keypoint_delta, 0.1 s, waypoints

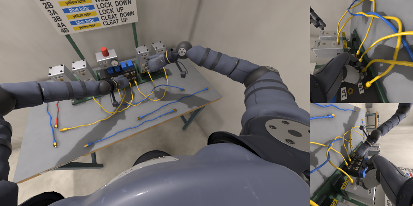R -27 415 493, -36 71 61, -86 1 -52, 13, tips 15 27 124, 15 66 125, 6 44 74, -10 40 66, -21 39 59. L -221 548 485, -31 74 59, -88 0 -47, 0, tips 19 -37 124, 19 -58 125, 6 -45 63, -10 -43 56, -22 -42 51. Base. Camera 603, 0 85 53, 100 0 0

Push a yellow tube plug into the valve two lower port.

R499500501505500503497500498t500500500i501500500m500500500r500500500l500500500 L495503503500498501500498500t503476489i502526487m500500500r500501501l501501500 B500500500
